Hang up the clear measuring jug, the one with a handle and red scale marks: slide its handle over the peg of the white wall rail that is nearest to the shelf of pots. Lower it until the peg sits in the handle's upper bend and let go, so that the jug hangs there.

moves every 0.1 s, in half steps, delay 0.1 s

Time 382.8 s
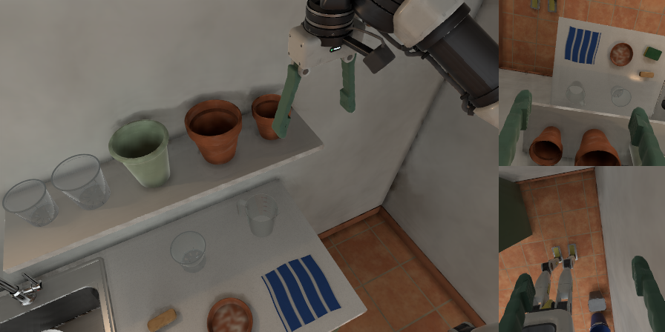C550 R714636436500600500591500542124e765566382 L525596358500600500409500458124e590573317

hold
R499510504 L498512507
R496532509498500499500e500520525 L495532514498500499500e501518527
R491572521491500496500e489546553 L493552514495500497500e504532547
R485614535483500492500e474572581 L495562512e510538547
R480620543483500492500e470576581 L499544504e521526525
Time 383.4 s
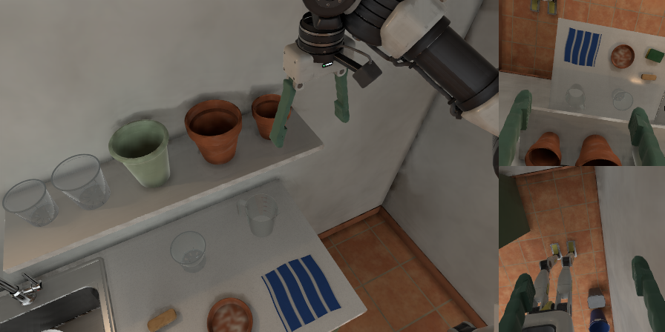C550 R712649439502600495591500542124e764572389 L523606360501600498409500458124e590577323

R485608531484500494500e471572570 L504532493501500502500e521524515
R493582514489500497500e476562550 L505530488e510532516
R499544502495500497500e485542523 L502520493e500534516
L499510496
hold
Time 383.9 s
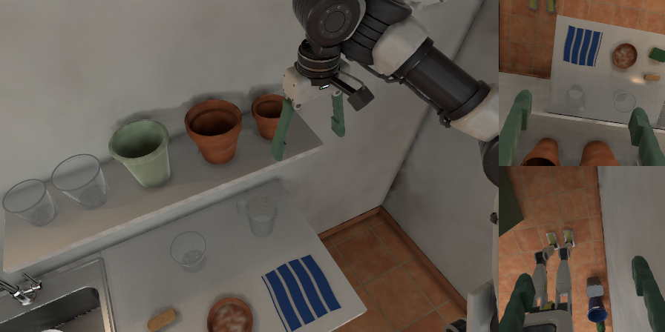C550 R710671445507599485591500542124e756589405 L524614360500600499409500458124e593585328

R499502502500500500500 L499504504498500499500
hold
L501502502
L485500500497504503500
L460502496492512510500
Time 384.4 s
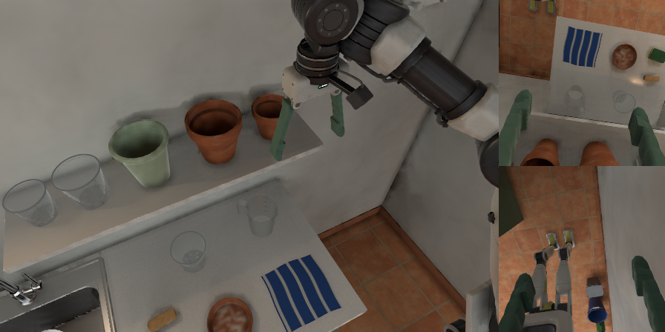C550 R710670445507599485591500542124e757589405 L523614360501600497409499458124e593586329

L426502493484526519500
L392498490476540525500
L370494487464556528500
L357490482452572529500
L358484480442582524500
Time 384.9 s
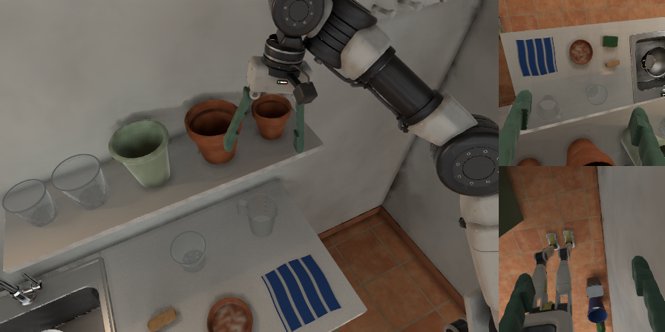C550 R709671445507599485591500542124e757589405 L498613357477595479403476496124e581594334

L373480480436584517500
L387478479432582510500
L399474479430578502500
L409472479425574497500e469522492
L413472476422570496500
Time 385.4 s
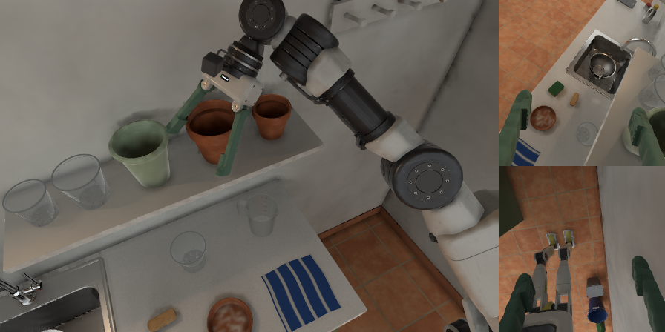C550 R710670445507599485591500542124e757589405 L468608351445571456433494574124e566607336

L421466476419564493500
L431460473414556490500e490510501
L441456474412548488500e495510505
L453454479416542487500e492508500
L460458482415536485500e489510497
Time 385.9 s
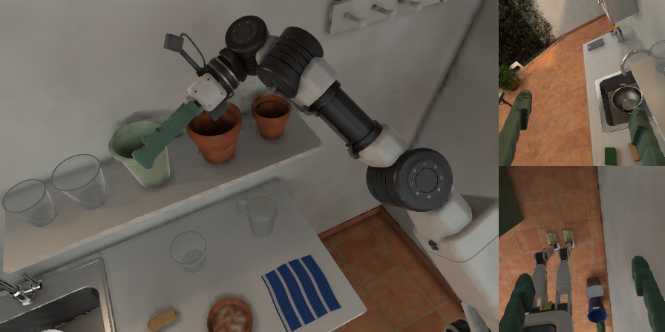C550 R709670445507599485591500542124e757589405 L449598343425540447480563575124e562610335

L468462480414528481500e492510502
L475466478414522480500e489508497
L482476480417518477500e491510498
L488482478422512473500e486504487
L495486483436506476500e486498477
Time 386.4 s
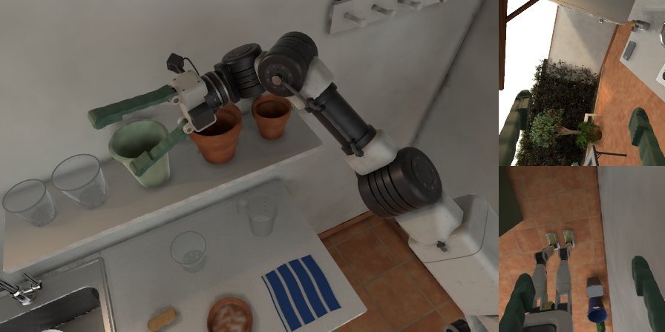C550 R709671445507599485591500542124e757589405 L442590338418513445509599509124e560612334

L500492484451502480500e487494474
L503500489462502483500e493494481
R500500500 L502500491465502485500e501496496
L503500495470502487500e509498512
L501502498479502491500e511502520
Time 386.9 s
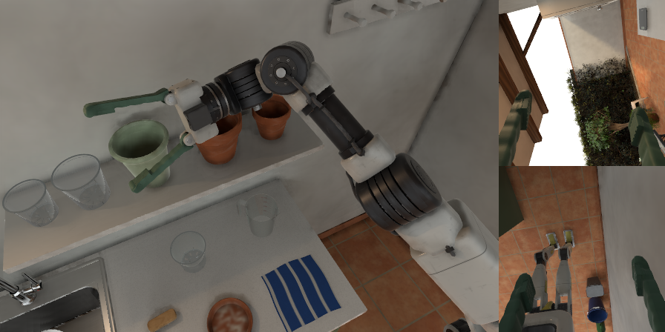C550 R709670445507599485591500542124e757589405 L442588334417503444526590466124e557611329

L502502499488500493500
L504502499492500494500e507506519
L501502498493500496500e509506516
L499504496491502496500e508508523
L501506498490500494500e509516527
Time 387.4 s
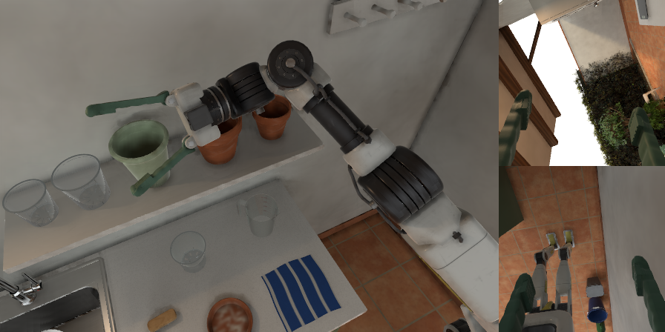C550 R710670445507599485591500542124e756589404 L442589334417502444531584456124e559612333

L506504498490498494500e512518528
L504504501493498496500
L502502499495500497500
L501502498495500497500e500502506
hold
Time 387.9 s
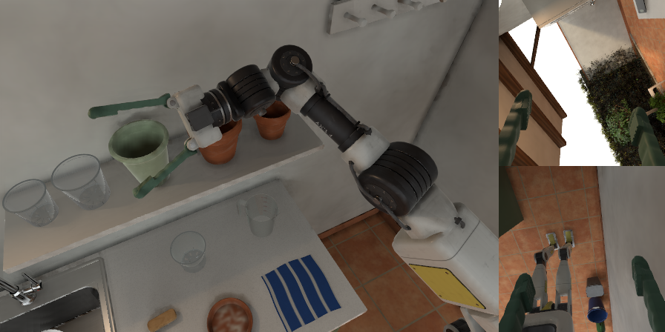C550 R709671445507599485591500542124e756589405 L443590334417501444534580451124e561615338

hold
hold
hold
hold
hold
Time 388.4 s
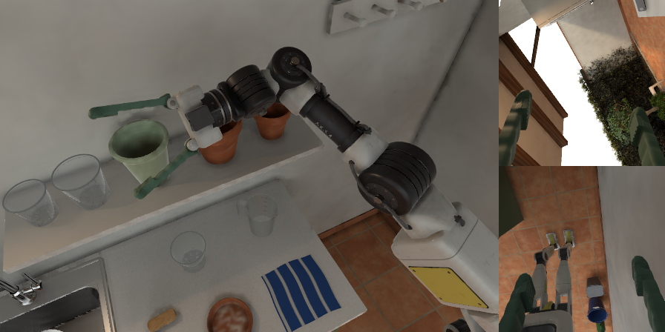C550 R709671445507599485591500542124e757589405 L443590334417501444535579450124e561616339

hold
L506506490502492501500
L513514478503486503500
L515526471505480505500
Re500500500 L526532458506474507500e490536517
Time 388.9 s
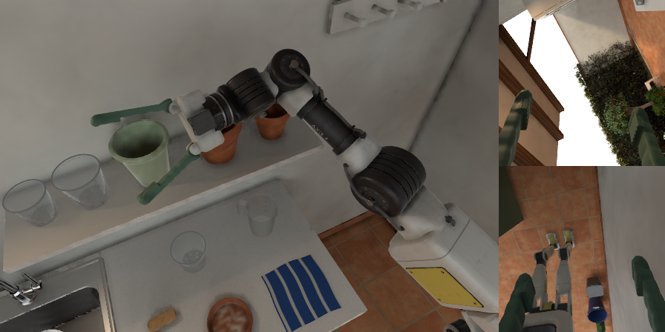C550 R709671445507599485591500542124e756589405 L445592331421501439537580453124e559621342

L534540449503470505500e490552525
L528550459498478499500e484588540
L523526469498488499500e486592535
L518532481493496496500e483598529
L510532485488502493500
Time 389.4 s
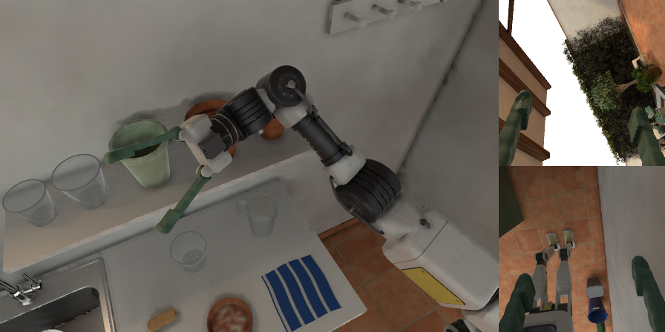C550 R709671445507599485591500542124e757589404 L451601321432500426543581461124e555638348

L506520484485506492500
L503524487483510490500
L501528489478514489500
L498532492472518489500
L494534493468522490500
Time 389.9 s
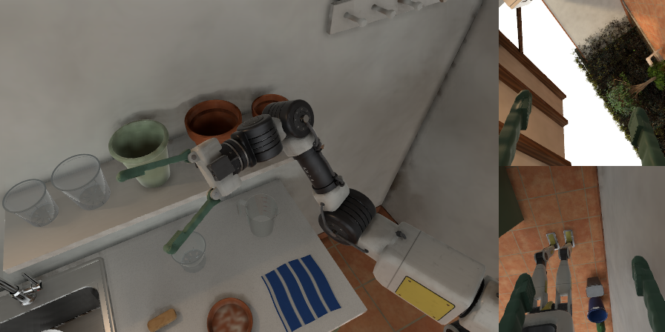C550 R710670445507599485591500542124e757589405 L453608317425495434545569444124e550665349

L495536495463524491500e486614464
L498540499456524491500e504618470
L501544502452524492500e520618476
L506548507447524496500e533624475
L510554514442522499500e541628468
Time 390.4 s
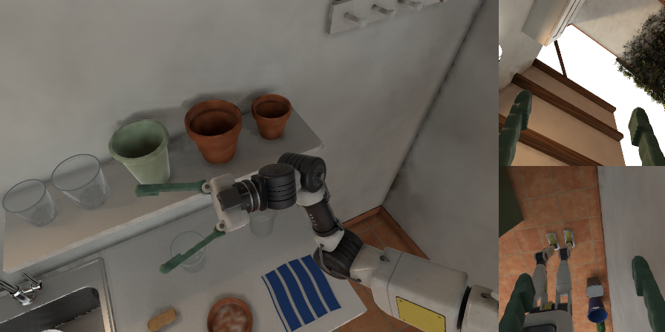C550 R709670445507599485591500542124e757589405 L452619317411481458533537413124e549696341

L513560519436518502500e551630459
L519564524432512508500e561626451
L522570529429508513500e571622442
L525578539424502516500e579614438
L526584545421498521500e582602437
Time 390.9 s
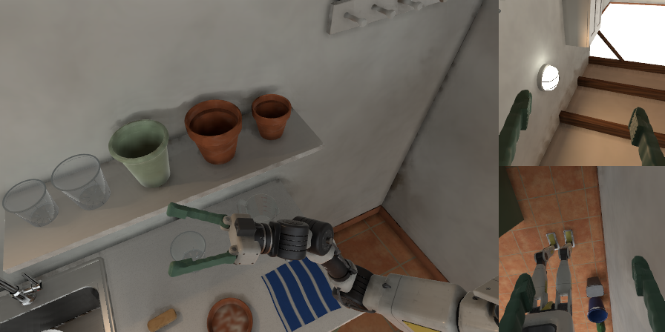C550 R709670445507599485591500542124e757589405 L457636323409461488522478405124e564729330

L524588550424494526500e569588417
L522588552427492530500e547572388
L518592553428490532500
L518596553428492534500
L521600554431496537500
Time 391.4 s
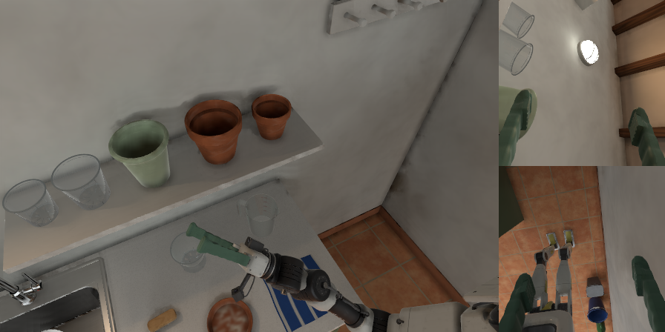C550 R709670445507599485591500542124e757589405 L463660337420442517540429442124e580751306

L525602553434500538500
L528602552437506542500
L534602549441510543500
L540604543443514544500
L546606541446516545500
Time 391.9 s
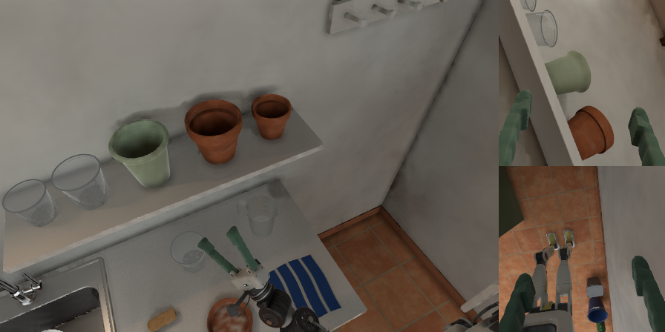C550 R709670445507599485591500542124e757589405 L471688351445438555567427485124e580752271

L550606540448518547500
L555610543450518546500
L554614546450518544500
L550618547449516543500
L544618548451514540500
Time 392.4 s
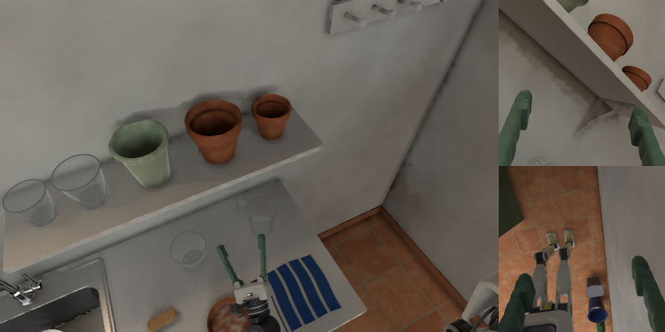C550 R709670445507599485591500542124e757589405 L485718362479456587591458501124e568738250

L538620548450514536500e444440490
L530616544451512532500
L525610539454510529500
L518598530457508524500
L512586522461508519500
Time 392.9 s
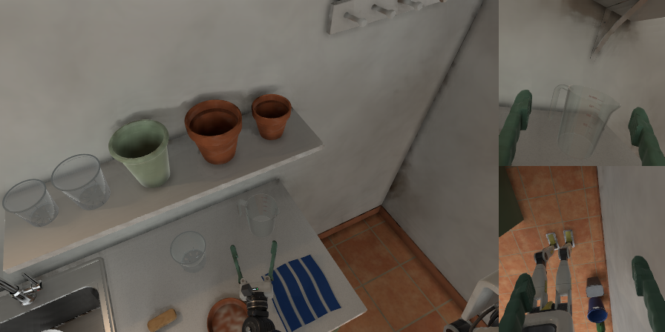C550 R709670445507599485591500542124e756589405 L493749374497494600599489502124e554723248

L507566512471506514500
L506546507478504510500
L503526503487502506500
hold
hold
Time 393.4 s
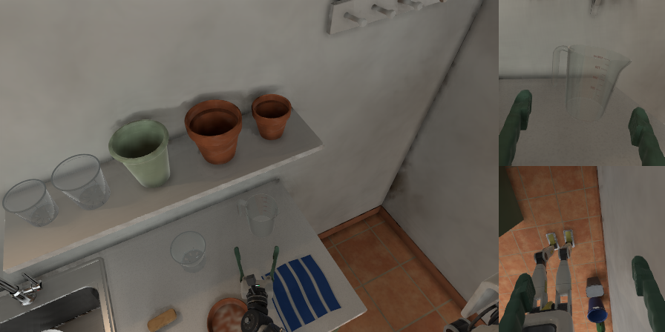C550 R709671445507599485591500542124e756589405 L495762376500514599600500500124e548716250

hold
L501506518500504500500
L502512539500508500500
L504516555500512500500
L506520561500514500500
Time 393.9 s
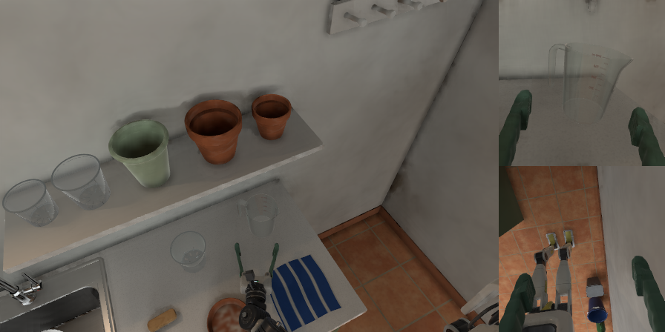C550 R710670445507599485591500542124e756589405 L495763382504514599600500496124e546717255

L504520563500514500500
L506520561498514501500
L505518559498514501500
L507514556498512501500
L511512557498510501500
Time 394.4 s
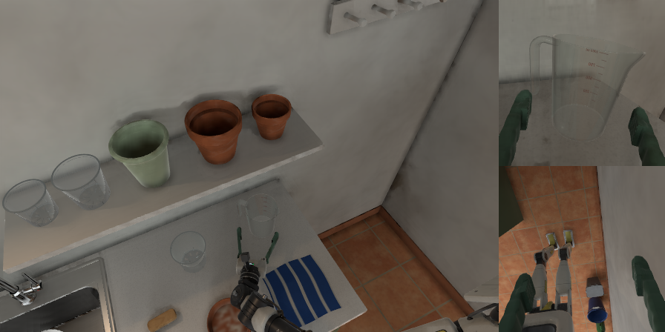C550 R709670445507599485591500542124e756589405 L497769398518513598598500482124e541718278

L512510553498508501500
L513506550500506500500
L513504542500504500500
L509504533498504501500e505494548
L505502519e503494534
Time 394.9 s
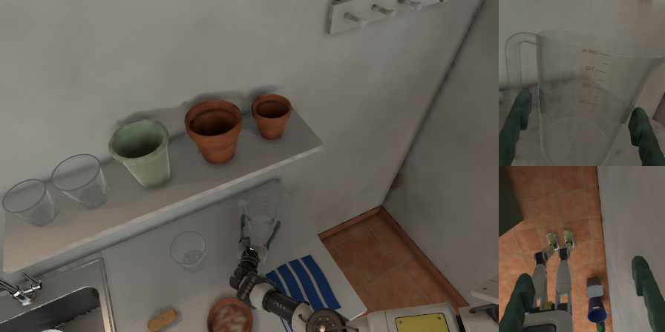C550 R709671445507599485591500542124e756589405 L500771411524514596597500476124e541717298

hold
hold
L498500499500500500460
L498500501500500500460
L501500502500500500460
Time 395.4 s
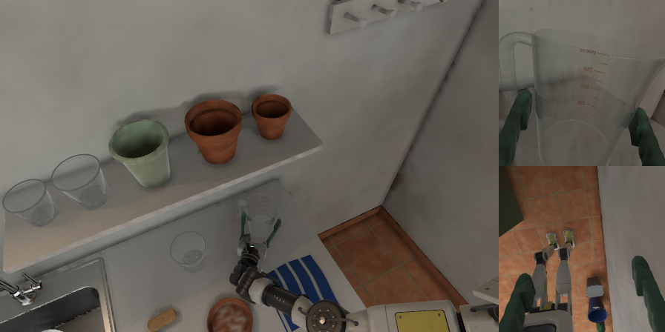C550 R709670445507599485591500542124e757589405 L500771413525514596597500475121e542716302

L500500500500500500460
L500500500500500500490
L500500500500500500490
L500500500500500500490
L500494500
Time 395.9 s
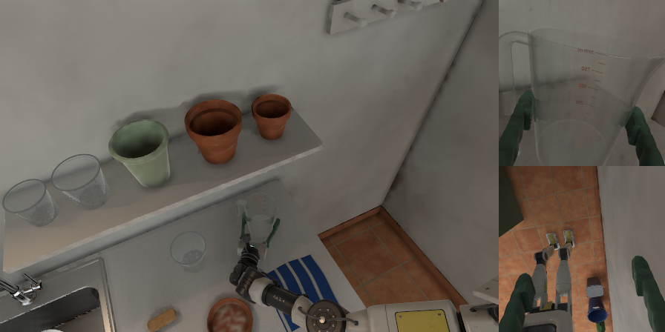C550 R709671445507599485591500542124e756589405 L500771413525514596597500475115e542716302

L501484498
L501470496
L502460493
L503458495
L503466495
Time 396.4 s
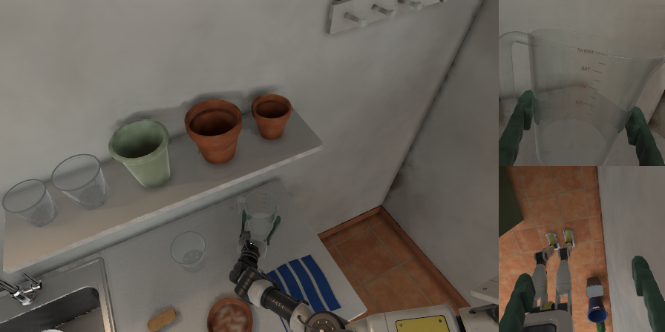C550 R709670445507599485591500542124e757589405 L501764412525514596597500475115e540715296

L501480498
hold
hold
L500498500
hold
L514498507501498502500
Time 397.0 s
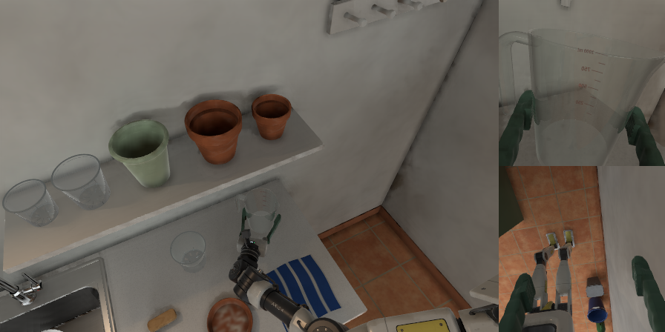C550 R709671445507599485591500542124e756589405 L501761412525514596597500475115e539714292

L536496517501492502500
L557492526501488504500
L570484531502484506500e533550444
L580480537502482506500
L589478540500478508500
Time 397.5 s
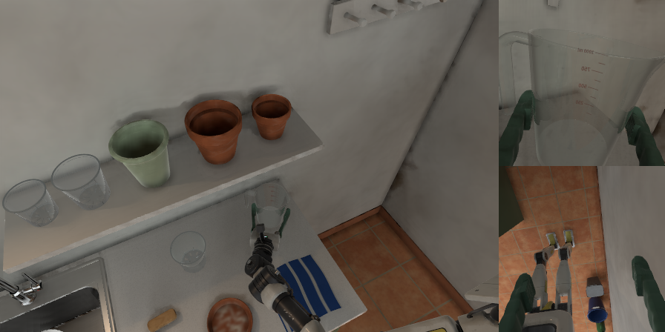C550 R709670445507599485591500542124e757589405 L512759417517515597598502483115e543721282

L594470543500478508500
L597464545501478510500
L594460543501480512500
L592454542499482513500e539544521
L587446541499484513500
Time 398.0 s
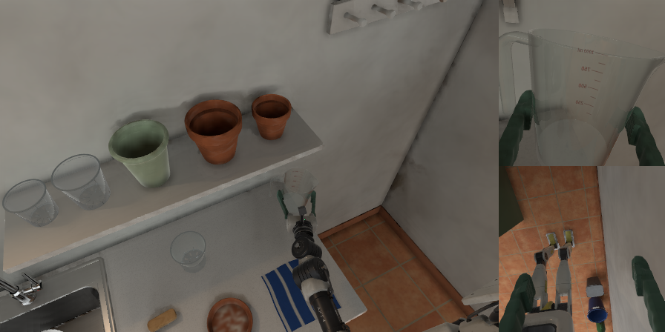C550 R709671445507599485591500542124e756589405 L536751429495516599599511503115e553733277

L585440539498486515500
L583434538498490515500
L578428535498494515500
L571422533496496518500
L566414530496498518500
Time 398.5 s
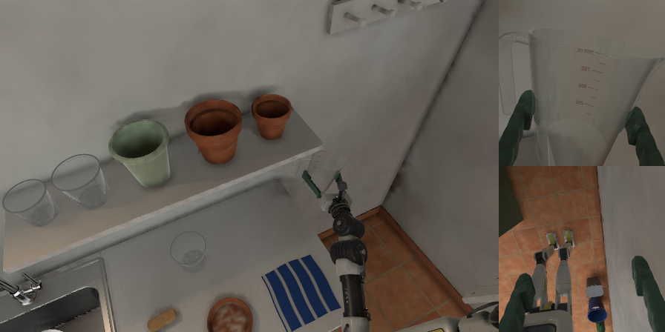C550 R709670445507599485591500542124e756589405 L558735439482517597596525514115e561741289

L562408529496500518500
L555404527499502519500e474462573
L550400524499504519500e446430570
L541398520499504519500e444418569
L536394517497504521500e454418568
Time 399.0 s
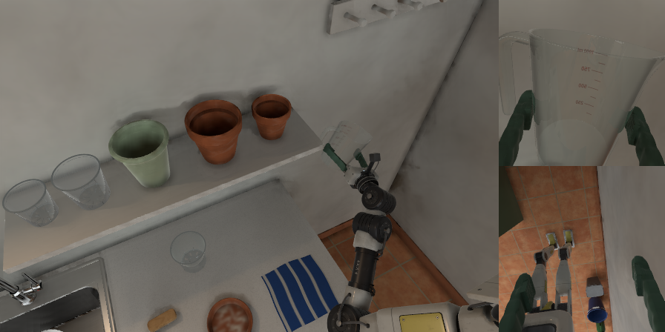C550 R710671445507599485591500542124e756589405 L574710447478516596590541513115e557734308

L531394515497504521500e475434569
L528390513500504523500e496450571
L524390512500502523500e514462575
L520388511500498523500e522458581
L515386510502496522500e520446584
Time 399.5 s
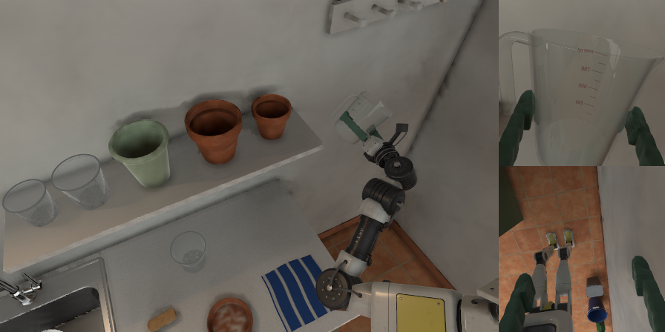C550 R709671445507599485591500542124e756590405 L582681451477513597580559511115e552718327

L511388510502494522500e534450588
L506388509500490525500e549456590
L506386507500486525500e552450586
L505388505501482527500e536430573
L502392501502480524500e519416557
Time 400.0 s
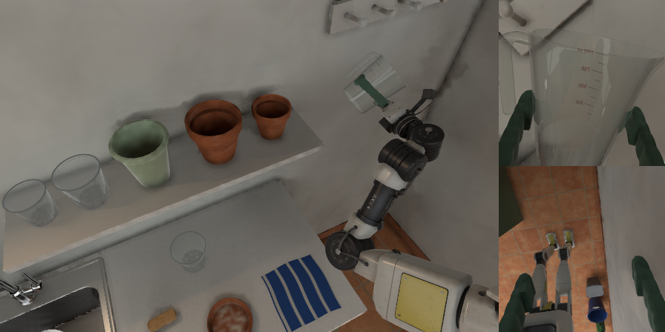C550 R709670445507599485591500542124e756589405 L585650453468506595564575517115e561705350

L500414500503482520500e508422537
L498440501502488514500e504442522
L498472501e500472508
L500488500501498502500e500490500
hold
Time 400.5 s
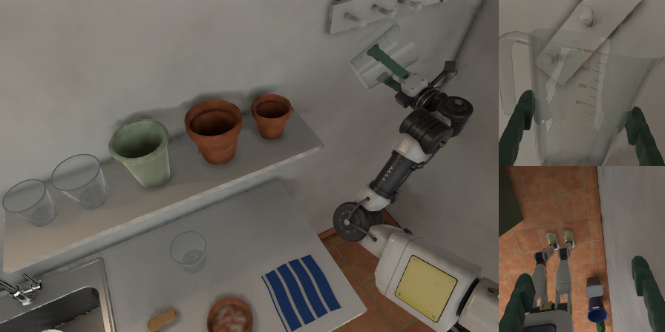C550 R709670445507599485591500542124e757589405 L585630454456499590548584525115e564688360

hold
hold
L493502512
L485506529500498500500
L475506546498496499500
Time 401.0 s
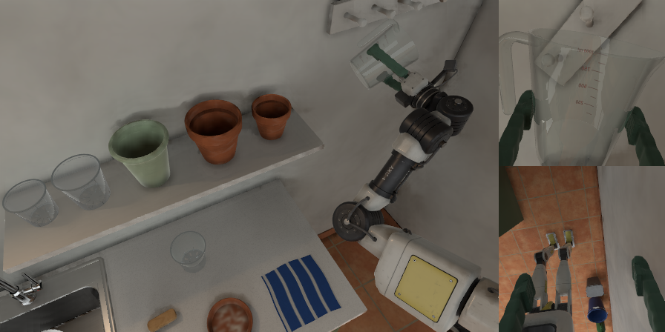C550 R709671445507599485591500542124e757589405 L585631455455499589548584525115e563687359

L473510555
L477508554498498499500
L478506543
L483504536
L484504533
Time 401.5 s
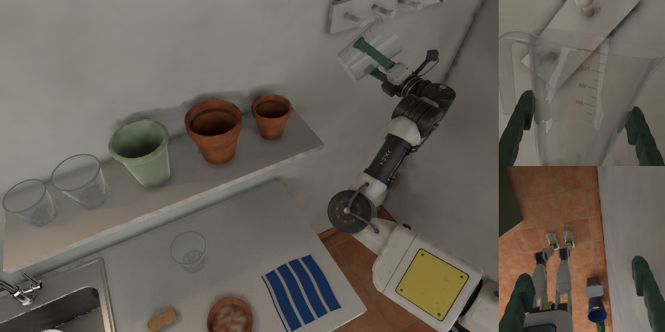C550 R709671445507599485591500542124e756589405 L578633468452501588548584526115e556671356

L486504533
L486504533
L487504528
L488506524
L489510513
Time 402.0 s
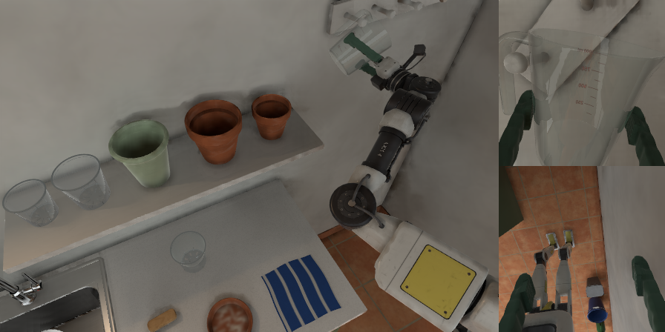C550 R709671445507599485591500542124e756589405 L574634476452501588548584525115e555663354

L489514505
L491514498
L493512498e495512495
Le498510499
L500504500
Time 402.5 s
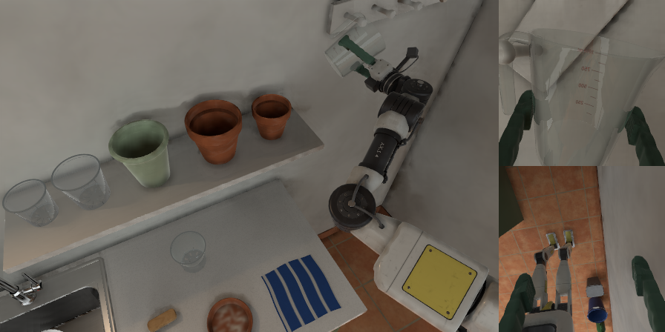C550 R709670445507599485591500542124e757589405 L571637478452501588548584525115e554664353

hold
hold
L498502501500500500515
hold
hold
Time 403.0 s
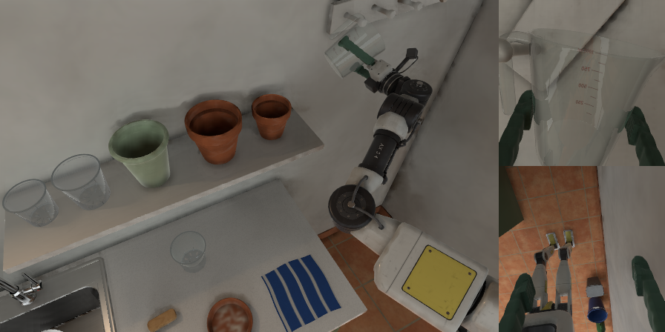C550 R710670445507599485591500542124e756589405 L571638478452501588548584525116e554664353

L500500500
L501498498
L508498490
L513500478
L518500466
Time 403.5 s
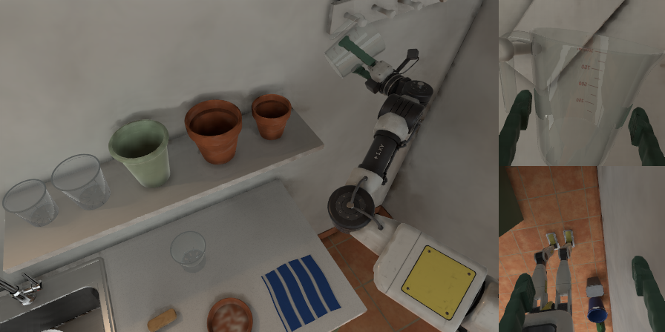C550 R709671445507599485591500542124e756590405 L572638477452501588548584525124e553664353

L524500456
L526498450
L529500447502502501500
L534502441509506504500
L535506437512510505500
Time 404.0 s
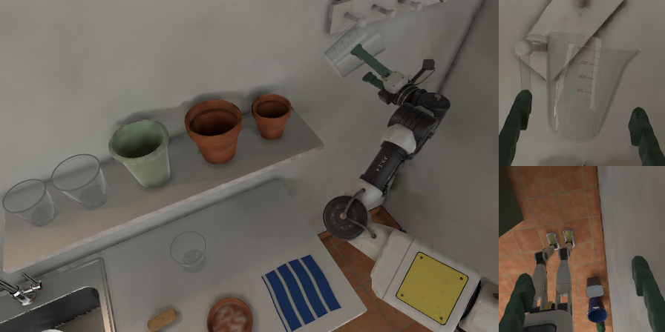C550 R709671445507599485591500542124e756590405 L579638464454499589548584526124e553673352

L529506445512510505500
L524506456512510505500
L524504465510510506500
L522506467508510506500
L519508472507508504500
